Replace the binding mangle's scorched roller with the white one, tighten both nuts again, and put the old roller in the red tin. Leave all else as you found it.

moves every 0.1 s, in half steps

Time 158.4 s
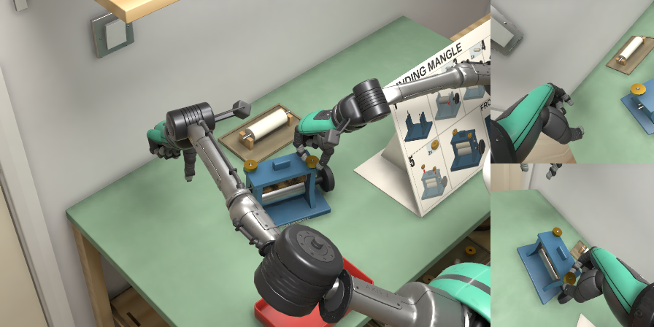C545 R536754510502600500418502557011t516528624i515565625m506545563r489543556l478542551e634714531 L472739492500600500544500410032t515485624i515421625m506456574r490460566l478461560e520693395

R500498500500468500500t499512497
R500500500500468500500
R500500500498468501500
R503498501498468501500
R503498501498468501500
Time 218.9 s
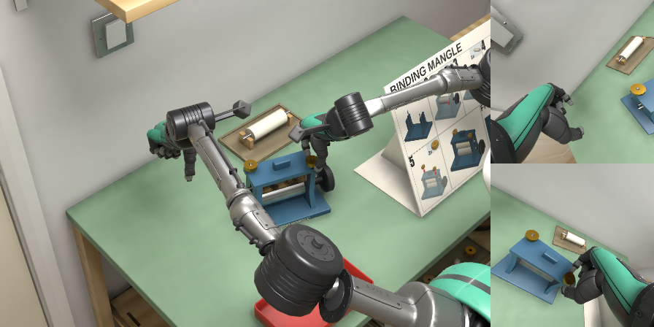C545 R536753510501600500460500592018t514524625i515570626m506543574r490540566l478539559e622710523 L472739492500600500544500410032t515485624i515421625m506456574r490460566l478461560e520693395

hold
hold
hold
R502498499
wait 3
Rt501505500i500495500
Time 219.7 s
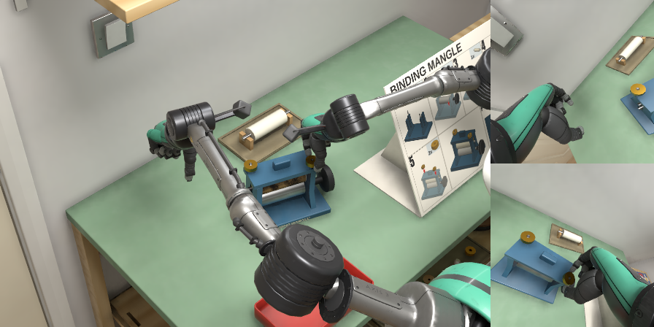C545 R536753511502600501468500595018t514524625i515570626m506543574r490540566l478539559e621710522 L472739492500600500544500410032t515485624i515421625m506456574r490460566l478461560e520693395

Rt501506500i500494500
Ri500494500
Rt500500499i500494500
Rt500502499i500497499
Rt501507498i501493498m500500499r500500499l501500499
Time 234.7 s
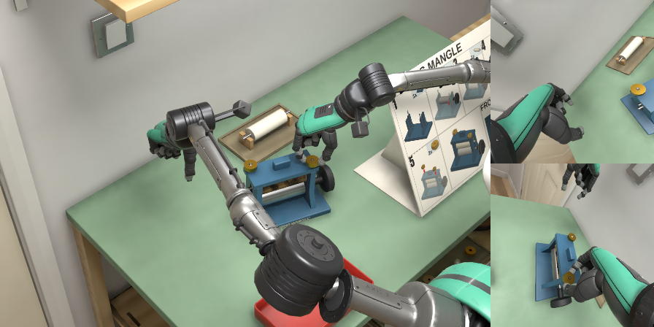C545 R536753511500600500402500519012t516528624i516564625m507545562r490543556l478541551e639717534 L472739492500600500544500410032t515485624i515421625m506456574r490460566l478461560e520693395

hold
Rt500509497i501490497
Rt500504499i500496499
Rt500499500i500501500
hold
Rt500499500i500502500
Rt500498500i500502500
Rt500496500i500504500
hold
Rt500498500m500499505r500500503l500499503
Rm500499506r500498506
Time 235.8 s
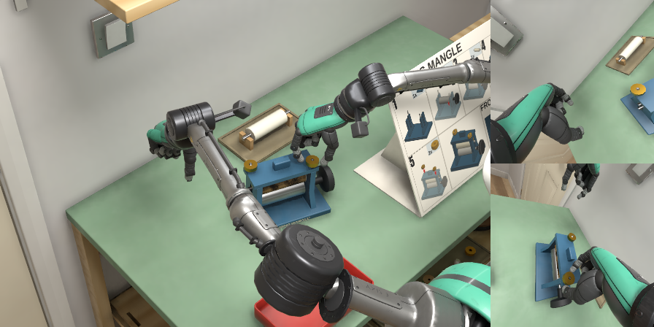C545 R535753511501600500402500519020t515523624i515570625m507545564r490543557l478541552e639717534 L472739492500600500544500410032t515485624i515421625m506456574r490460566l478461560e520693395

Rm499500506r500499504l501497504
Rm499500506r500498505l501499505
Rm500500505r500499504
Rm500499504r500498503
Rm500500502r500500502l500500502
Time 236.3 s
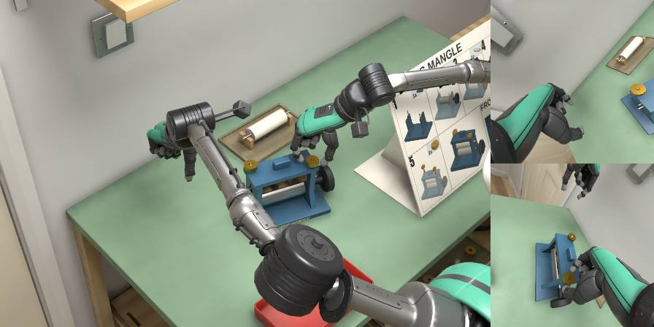C545 R535753511501600500402500519020t515523624i515570625m506544572r490541564l479539558e639717534 L472739492500600500544500410032t515485624i515421625m506456574r490460566l478461560e520693395

Rr500500502
Rm500500501
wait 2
R502498499500510500500
R502500499500534500500
R501500497500554500500
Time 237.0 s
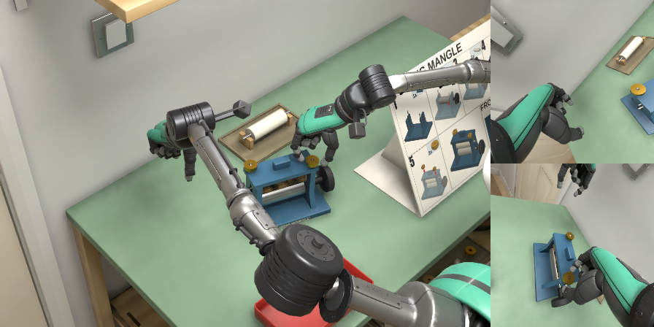C545 R536753511501600500405501530019t515523624i515570625m506543574r490540566l479539560e638716534 L472739492500600500544500410032t515485624i515421625m506456574r490460566l478461560e520693395

R501500497502562499500
R501498497503562501500
R499498498503564501500
R499498498502564499500
R500500500502564499500
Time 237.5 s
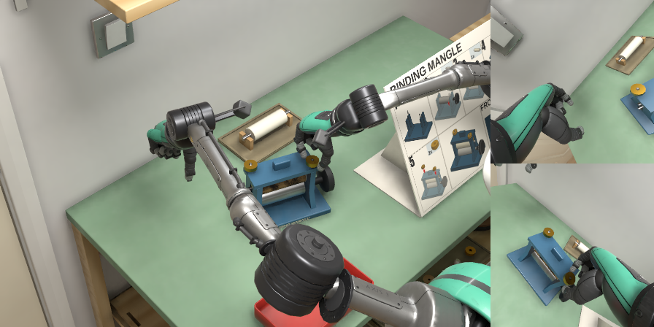C545 R536753510501600500436500577019t515522624i515570625m506543574r490540566l479539560e629711528 L472739492500600500544500410032t515485624i515421625m506456574r490460566l478461560e520693395

R500498500502564499500
R500498500502554499500
R502500499502530499500
R502500499
R502500499500500500500
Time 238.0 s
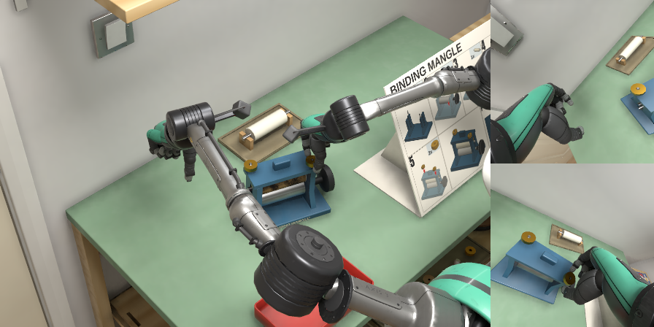C545 R536753510501600501468499595019t515522624i515570625m506543574r490540566l479539560e621710522 L472739492500600500544500410032t515485624i515421625m506456574r490460566l478461560e520693395

hold
hold
R500498500
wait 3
Rt500505500i500495500
hold
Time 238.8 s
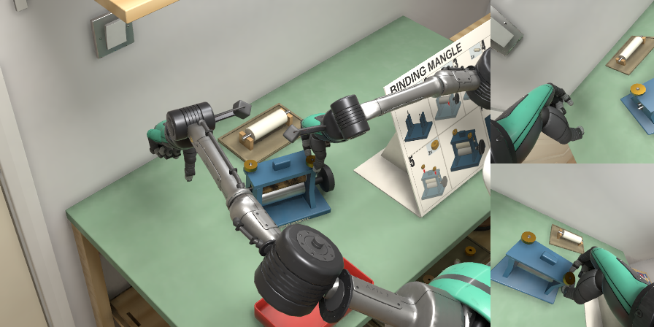C545 R536753510501600501468499595016t516525624i515568626m506543574r490540566l479539560e621710522 L472739492500600500544500410032t515485624i515421625m506456574r490460566l478461560e520693395

Rt500505500i500495500
Rt499500500
Rt500504499i500495499m500500499r500500499
Rt500508498i501491498m500500497r500500497l500500498
Rt501512497i502488496l501500497
Rm500500497r500500497
Rt501512497i501488497m500500497r500500497l501501497
Rm500500497r500500497
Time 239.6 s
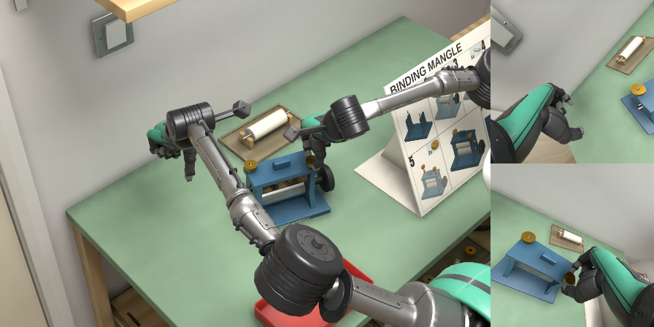C545 R536753510501600501468499595012t515527624i516565625m506543571r490540563l479539557e621710522 L472739492500600500544500410032t515485624i515421625m506456574r490460566l478461560e520693395

Rm500500497r500500497l500500498
Rm500500497r500500497l500500498
hold
Rm500500497r500501497l500501498
hold
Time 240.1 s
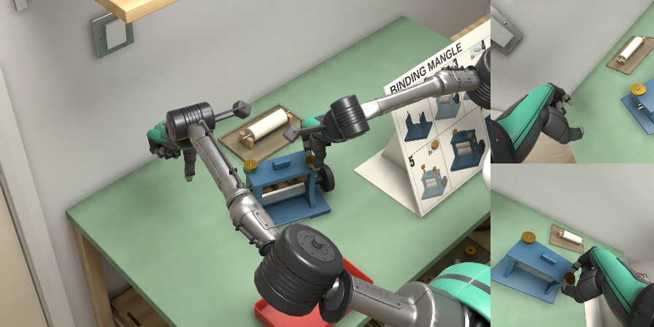C545 R536753510501600501468499595012t515527624i515565626m507544565r490541558l479540553e621710522 L472739492500600500544500410032t515485624i515421625m506456574r490460566l478461560e520693395

hold
Rm500501498r500501499l500501499
hold
hold
Rr499501499
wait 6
R502500499500490500500
R500500500500466500500
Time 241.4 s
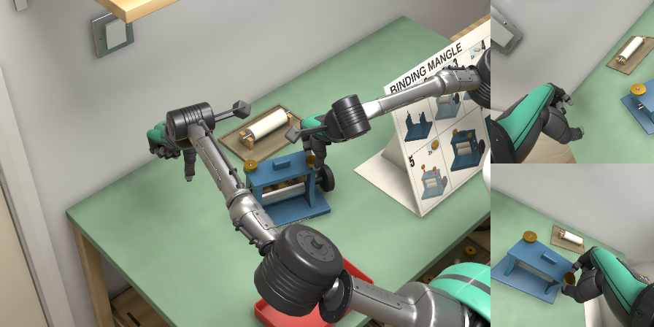C545 R536753510501600501462499593012t515527624i515565626m507544563r490542556l478542551e622710523 L472739492500600500544500410032t515485624i515421625m506456574r490460566l478461560e520693395

R500500500498446501500
R503498501498438501500
R502498499498436501500
R502500499500436500500
R502500499500436500500
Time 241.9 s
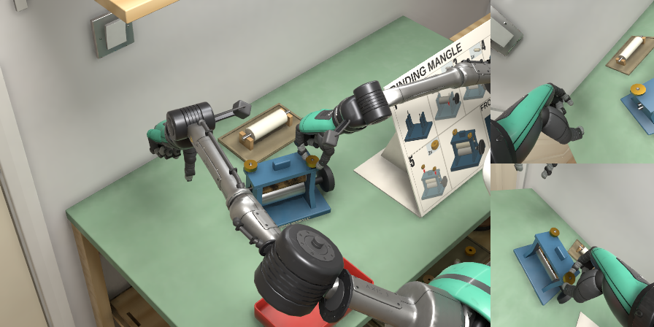C545 R536753510501600501419500558011t517528624i515565626m507544563r490542556l478542551e633712530 L472739492500600500544500410032t515485624i515421625m506456574r490460566l478461560e520693395

R500498500497436499500t498511497m500501500r500501500
R500498500497436499500
R500500500498446501500
R502500499498470501500
hold
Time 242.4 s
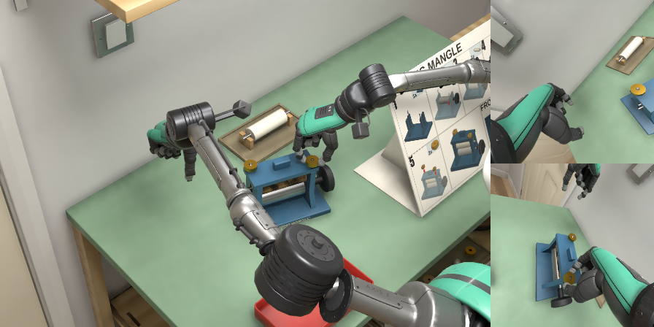C545 R536753510500600500402500519012t516529624i515565626m507545563r490543556l478542551e639717534 L472739492500600500544500410032t515485624i515421625m506456574r490460566l478461560e520693395

hold
R500498500
hold
hold
R502498499
hold
hold
R502496499
hold
R502498499
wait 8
Rt498510498i502487496
R500498500t500510497i502488496
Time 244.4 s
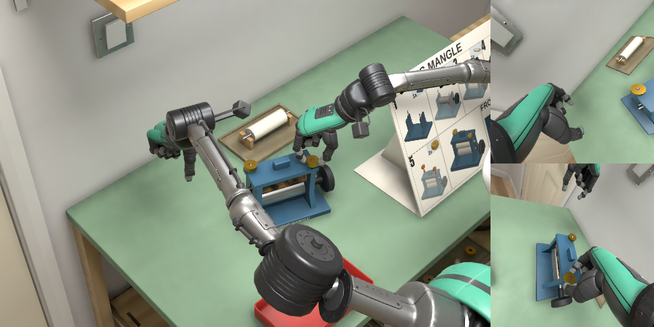C545 R536753510500600500402500519012t515529624i515565626m507545563r490543556l478542551e639717534 L472739492500600500544500410032t515485624i515421625m506456574r490460566l478461560e520693395

hold
hold
R502498499
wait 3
Rt500508498i501492498
Rt500502500i500498500
Rt500499500i500501500
Rt500499500i500501500
R500500500t500498500i500501500
Rt500497500i500502500
hold
Ri500502500m500499503r500499502l500499501
Ri500502500m500499506r500500504l500498504
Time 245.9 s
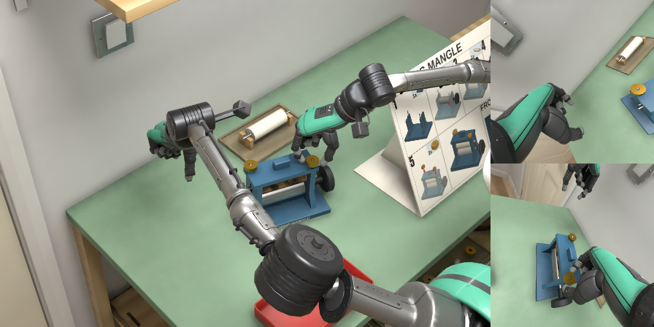C545 R536753510501600500402501519018t515524624i515569626m507545563r490543557l478541552e639717534 L472739492500600500544500410032t515485624i515421625m506456574r490460566l478461560e520693395

Rr500498506l500499503
Rm500501504r500499503l501498503
Rm499501504r500497504l501498503
Rm500500502r500498503
Rm500500502r500499503
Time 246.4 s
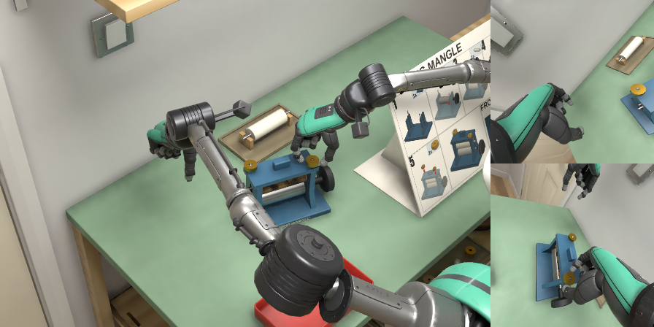C545 R536753510501600500402501519019t515524624i515571626m506545571r490539564l479538557e639717534 L472739492500600500544500410032t515485624i515421625m506456574r490460566l478461560e520693395

Rm500500502l500500501
Rr500501501
Rr500501501l500501501
Rm500499501
Rr500500501l500501501
Rm500499501
R502498499500506500500m500500501
R502500499500528500500
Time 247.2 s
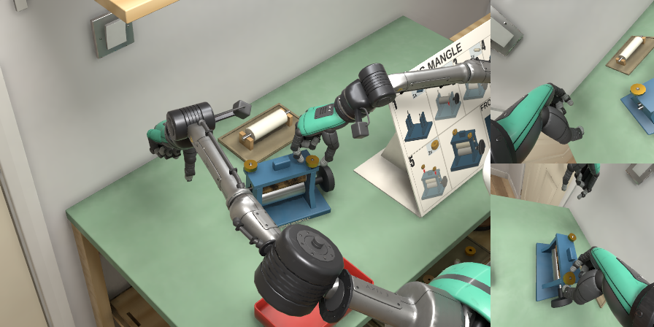C545 R536753510501600500402501521018t515524624i515571626m506543574r490540566l478539559e639717534 L472739492500600500544500410032t515485624i515421625m506456574r490460566l478461560e520693395

R502500499500550500500
R501498497502562499500
R499498498503564501500
R499500498503564501500
R500500500502564499500
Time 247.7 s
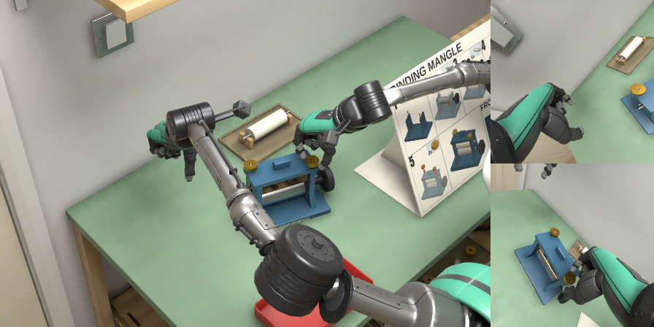C545 R536753510500600500426500567018t515524624i515571626m506544574r490540566l478539559e632712530 L472739492500600500544500410032t515485624i515421625m506456574r490460566l478461560e520693395

R500498500502564499500
R500498500502564499500
R502498499502558499500
R502500499502534499500
hold
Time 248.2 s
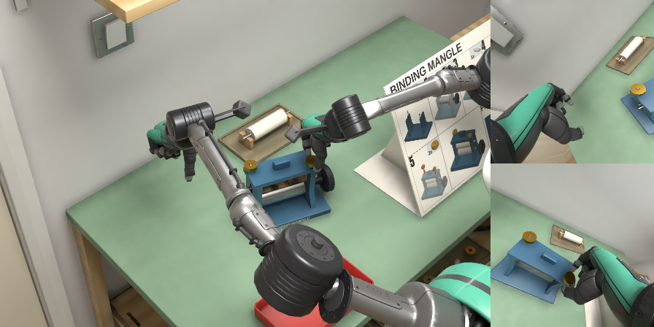C545 R536753510501600501467499595018t515524624i515571626m506544574r490540566l478539559e621710522 L471739492500600500544500410032t515485624i515421625m506456574r490460566l478461560e520693395

hold
R500498500500500500500
hold
hold
hold
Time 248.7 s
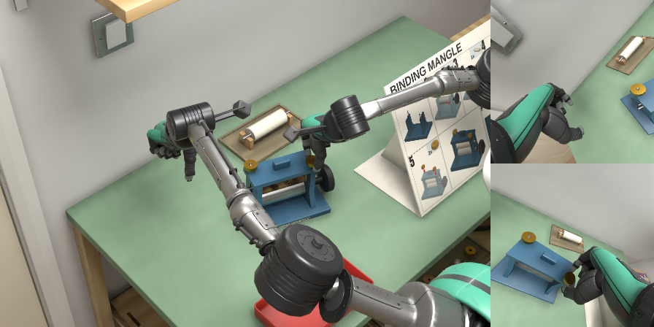C545 R536753510501600501468499595018t515524624i515571626m506544574r490540566l478539559e621710522 L472739492500600500544500410032t515485624i515421625m506456574r490460566l478461560e520693395

hold
Rt499502501i500496500
Rt499504501i500494500
Rt500505500i500494500
Rt500506500i500494500
Rt501504499i501496499
Rt501508498i502492498m500500499r500500498l501500499
Rt501512496i502488496m500500497r500500497l501500497
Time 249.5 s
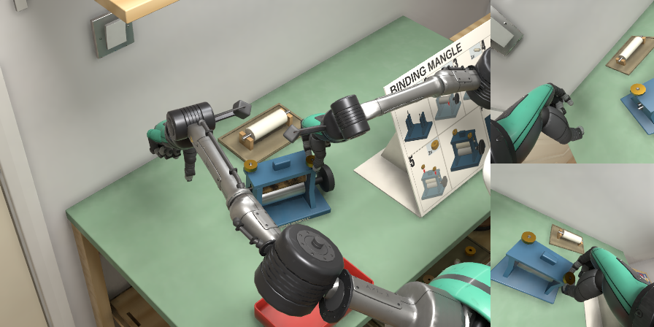C545 R536753510501600501468499595013t515527625i516566626m506544573r490540565l479539559e621710522 L472739492500600500544500410032t515485624i515421625m506456574r490460566l478461560e520693395

Rt501513496i501487496r500500497
Rm500500497r500500497l501500497
Rt501513497m500500497r500500497
Rm500500497r500500497l500500498
hold
Rm500500497r500501497l500500498
hold
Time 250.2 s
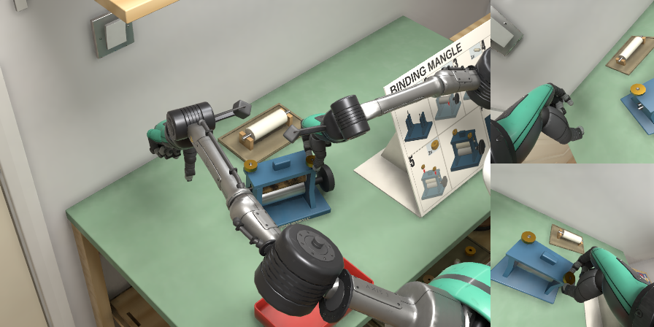C545 R536753510501600501468499595012t515528624i515565625m507544568r490540560l479539554e621710522 L472739492500600500544500410032t515485624i515421625m506456574r490460566l478461560e520693395

hold
Rm500500497r500501498l500501499
hold
hold
Rm500501499r499501499l500501499
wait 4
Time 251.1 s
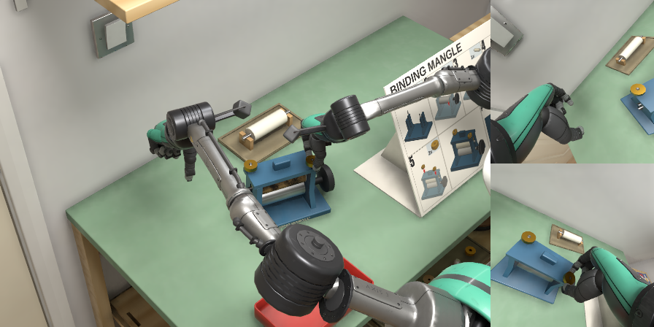C545 R536753510501600501468499595012t515528624i515565625m507545563r490542556l478541551e621710522 L472739492500600500544500410032t515485624i515421625m506456574r490460566l478461560e520693395

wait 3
R500498500500494500500
R500498500500472500500
R500500500498448501500
R502500499498438501500
R502498499498436501500
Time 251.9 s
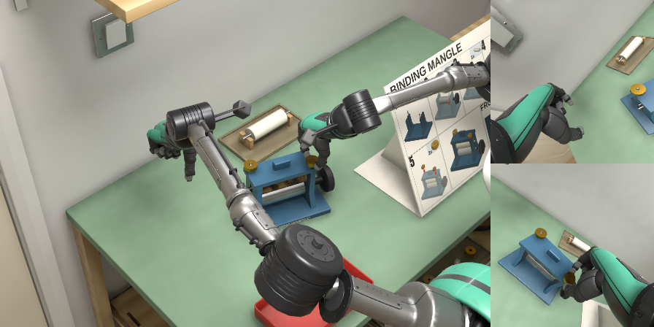C545 R536753510501600501440500580012t516528624i515565625m507545563r490542556l478541551e628711527 L472739492500600500544500410032t515485624i515421625m506456574r490460566l478461560e520693395

R502498499500436500500
R502498499500436500500
R502500499497438499500
R500500500497438499500
R500498500498442501500
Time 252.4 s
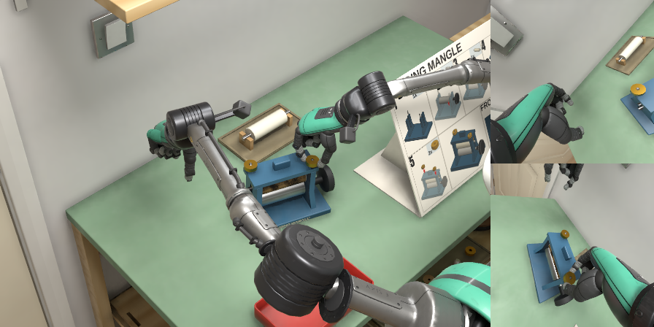C545 R536753510501600501406501535011t516529624i515565625m507545563r490542556l478541551e637715533 L472739492500600500544500410032t515485624i515421625m506456574r490460566l478461560e520693395

R502498499498464501500t498510497i502488497r500501499l500501500
hold
R500498500500498500500t498508498i502490498
Rt498505499i501493499m500500501r500500501
Rm500499502r500499502l501499501
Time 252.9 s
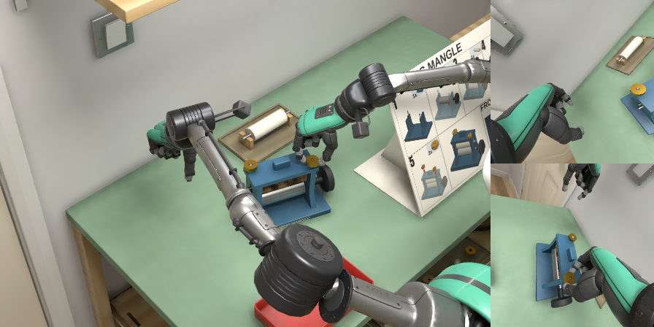C545 R536753510500600500402500519012t515528624i515566626m507545563r490543556l478542551e639717534 L472739492500600500544500410032t515485624i515421625m506456574r490460566l478461560e520693395

Rm500499503r500499502l501499502
Rt500506499i501493498r500499502l501499502
hold
R500498500
hold
R502496499
hold
R500494500
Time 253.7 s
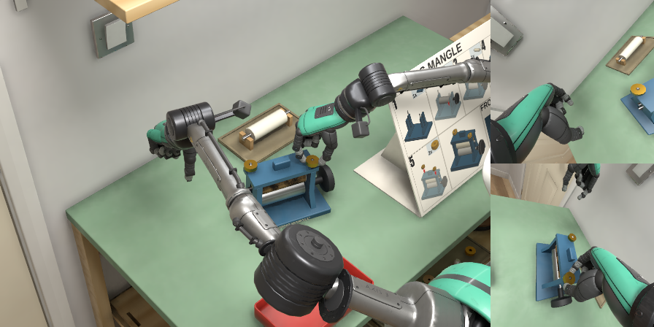C545 R536753510501600500402501519012t515528625i515566626m507544566r490541559l479541553e639717534 L472739492500600500544500410032t515485624i515421625m506456574r490460566l478461560e520693395

Rt500507498i501492498
R502498499t500509498i501491498r500501499
R502500499t500510497i501490497m500501499l500500499
Rm500501498r500501498l500501498
Rr500501498
Rt501509498m500500498
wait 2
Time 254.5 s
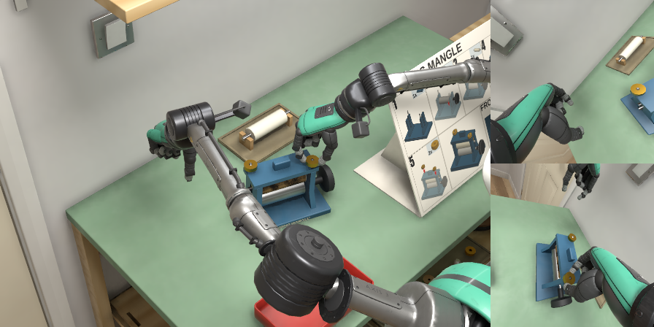C545 R536753510500600500402500519012t514528624i515565625m507545563r490543557l478542551e639717534 L472739492500600500544500410032t515485624i515421625m506456574r490460566l478461560e520693395

hold
hold
Rt501508498i501491498r500500499
Rt501506499i501494499m500500501r500499500
Rm500500502r500499501l501499501
Rm500500503r500499502l501499502
R500500500r500500502
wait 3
Rt500504499i500496499
Rt500501500i500499500
Rt500499500i500501500
Rt500499500i500502500
Rt500498500i500502500
Rt500497500i500503500
Rt500496500i500504500
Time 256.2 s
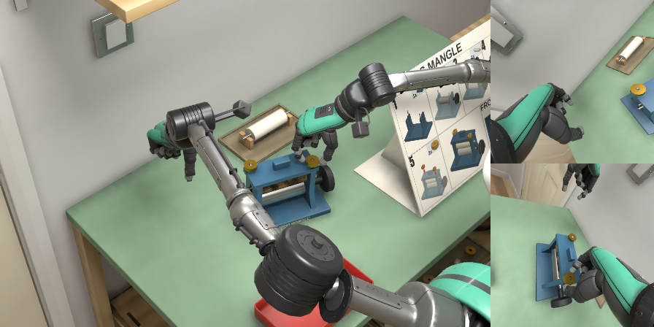C545 R536753510501600500402500519016t514525625i515569626m507545566r490542559l479541553e639717534 L472739492500600500544500410032t515485624i515421625m506456574r490460566l478461560e520693395

Ri500502500m500500502r500500502l500499502
Rt501499500m499499505l501498503
Rm499499506l501498503
Rr500500502l500499503
Rm500500503
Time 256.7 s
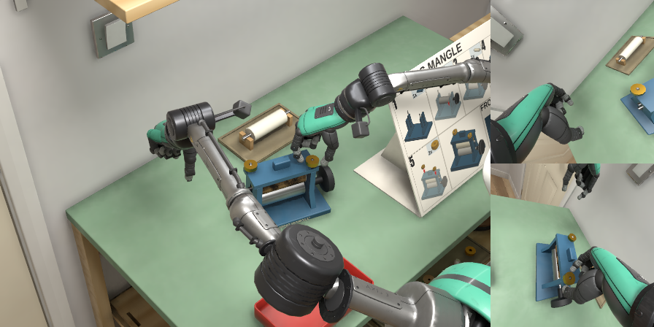C545 R536753510501600500402500519019t515523625i515571626m506543572r490542562l479538557e639717534 L472739492500600500544500410032t515485624i515421625m506456574r490460566l478461560e520693395

Rm500500502r500500502
Rm500500502r500500502l500500502
hold
Rr500500502
Rr500499501
Rr500499501
hold
Rr500499501
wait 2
R500498500500508500500
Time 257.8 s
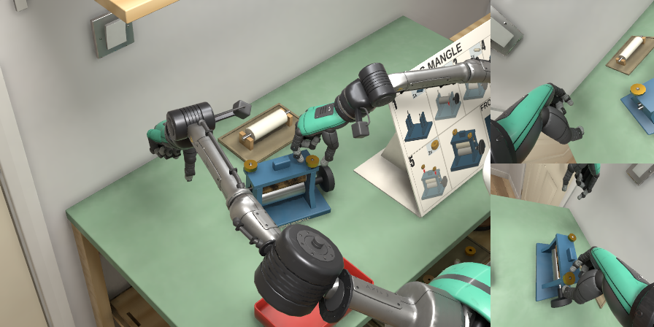C545 R536753510501600500402500520019t515523625i515571626m506543574r490540566l479538559e639717534 L472739492500600500544500410032t515485624i515421625m506456574r490460566l478461560e520693395

R502498499500530500500
R501500497500552500500
R501500497503562501500
R501498497503564501500
R500498500502564499500
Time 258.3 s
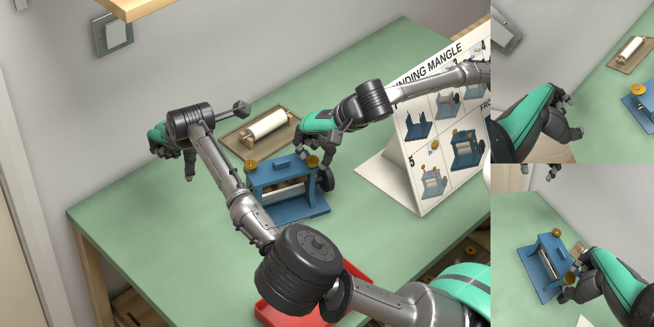C545 R536753510500600501423500564019t515523625i515571626m506543574r490540566l479538559e634713531 L472739492500600500544500410032t515485624i515421625m506456574r490460566l478461560e520693395

R500498500502564499500
R500500500502564499500
R502500499502564499500
R501500497502556499500
R501498497502532499500
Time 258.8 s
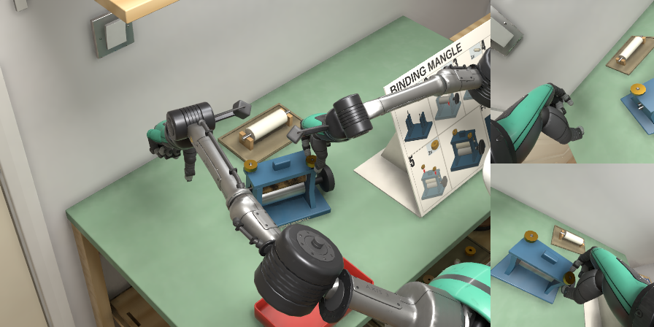C545 R536753510501600501466499594019t515523625i515571626m506543574r490540566l479538559e622710523 L472739492500600500544500410032t515485624i515421625m506456574r490460566l478461560e520693395

R500498500500510500500
hold
hold
hold
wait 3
Rt500505500i500494500
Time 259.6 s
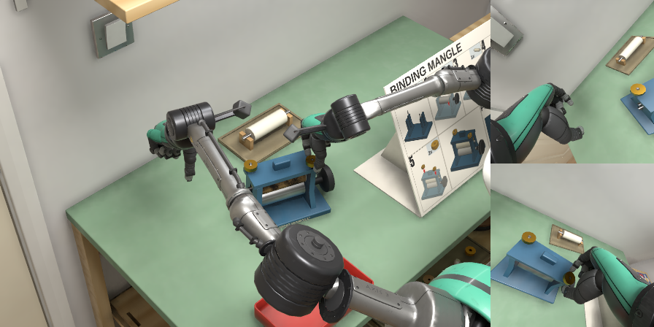C545 R536753510501600501468500595019t515523625i515571626m506543574r490540566l479538559e621709522 L472739492500600500544500410032t515485624i515421625m506456574r490460566l478461560e520693395

Rt500506500i500493500
Rt500506500i500493500
Ri500498499
Rt500505498i501493498l500501500
Rt500509497i501489497m500500497r500500497l500501498
Rt501512496i502486496l501500497
Rm500500497r500500497l501500497
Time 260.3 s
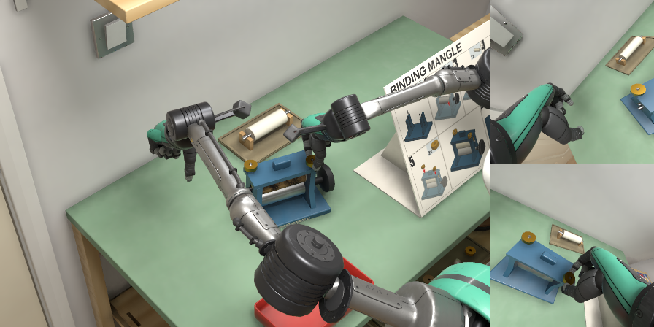C545 R536753510501600501468500595012t515528624i515566626m506543572r490540564l479539558e621709522 L472739492500600500544500410032t515485624i515421625m506456574r490460566l478461560e520693395

Rm500500497r500500497l501501497
Rm500500497r500500497l500500498
Rm500500497r500500497l500500498
Rm500500497r500500497l500500498
hold
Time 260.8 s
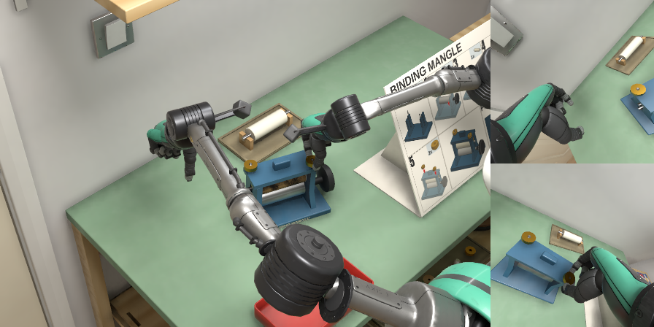C545 R536753510501600501468499595012t515528624i515565625m506544567r490540559l479540553e621709522 L472739492500600500544500410032t515485624i515421625m506456574r490460566l478461560e520693395

Rm500500497r500501498l500501498
hold
hold
Rm500501498r499501499l500501499
hold
hold
Rr500501499
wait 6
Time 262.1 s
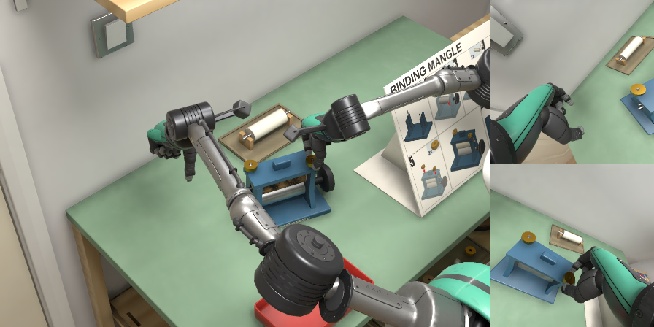C545 R536753510501600501468499595012t515528624i515565625m506545563r490542556l478541551e621709522 L472739492500600500544500410032t515485624i515421625m506456574r490460566l478461560e520693395

R501498497500492500500
R499498498500470500500
R500498500500448500500
R503498501498438501500
R502498499498436501500
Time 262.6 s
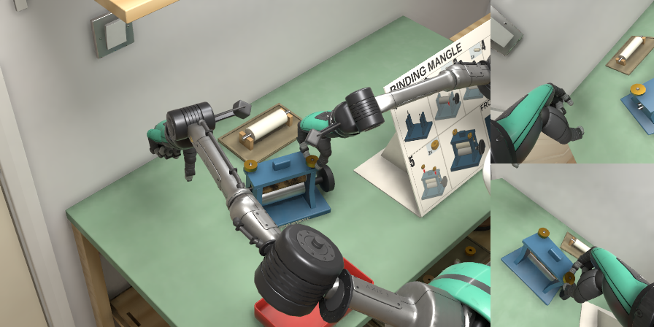C545 R536753510501600501440500580012t515528624i515565625m506545563r490542556l478541551e628710527 L472739492500600500544500410032t515485624i515421625m506456574r490460566l478461560e520693395

R502498499498436501500
R502498499498436501500
R502498499499436498500
R502500499499436498500
R502500499498444501500
